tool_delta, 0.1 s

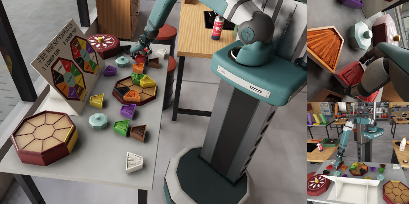R -51 765 1244, 25 91 34, -96 17 24, 38, tips 15 10 125, 15 81 126, 6 44 66. Base. Camera 793, 2 67 75, 100 -3 0

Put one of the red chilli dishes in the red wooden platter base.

R499501501508523524485t501507500i500494500m500501498 B500500500
